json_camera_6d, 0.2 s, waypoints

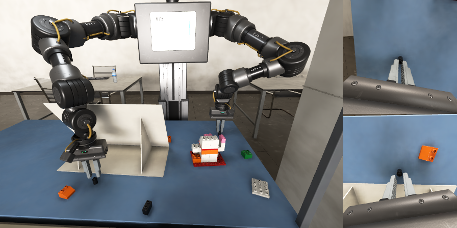R -268 206 554, 2 92 38, -99 8 -13, 19. L 254 83 841, 2 92 39, -100 -1 8, 9. Base. Camera 436, -2 -92 -38
{"right": {"position": [-0.268, 0.206, 0.554], "rotation": [0.153, 0.373, -0.915, -0.988, 0.078, -0.133], "gripper": 0.019}, "left": {"position": [0.254, 0.083, 0.841], "rotation": [-0.076, 0.387, -0.919, -0.997, -0.007, 0.079], "gripper": 0.009}, "base": [0.000, 0.000, 0.000]}

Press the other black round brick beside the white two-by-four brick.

{"right": {"position": [-0.268, 0.206, 0.554], "rotation": [0.152, 0.374, -0.915, -0.988, 0.078, -0.133], "gripper": 0.019}, "left": {"position": [0.254, 0.083, 0.842], "rotation": [-0.076, 0.387, -0.919, -0.997, -0.007, 0.080], "gripper": 0.006}, "base": [0.000, 0.000, 0.000]}
